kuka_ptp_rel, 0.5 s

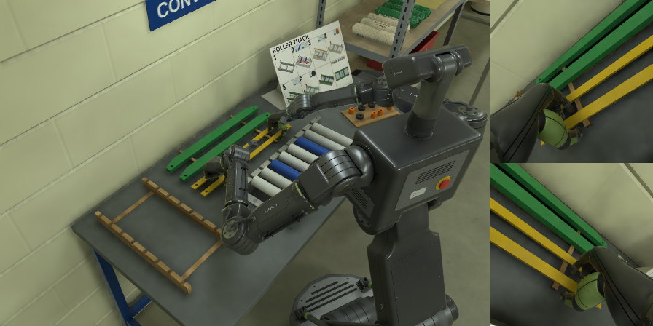R joints 78 2 -106 56 -120 41 -130, 613 63 24, 0 0 -100, 92 40 0, 20, tips 15 23 125, 16 71 125, 6 43 74, -10 40 66, -22 39 60. L joints 13 50 -20 108 23 -74 52, 477 373 24, 0 0 -100, -91 -41 0, 20, tips 15 -22 124, 15 -71 125, 6 -43 75, -10 -40 66, -22 -39 60. Torso joints 474. Base. Camera -532 752 1156, 65 -31 -70, -43 -90 0

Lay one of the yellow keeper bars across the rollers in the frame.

R: GRIP(9.4)
R: SET_thumb({thumb_x 0.2, thumb_y 8.4, thumb_z 0.0})
R: SET_index({index_x -0.4, index_y -6.0, index_z 0.1})
L: GRIP(11.9)
L: SET_thumb({thumb_x -0.1, thumb_y -5.2, thumb_z 0.0})
L: SET_index({index_x 0.6, index_y 5.3, index_z 0.3})
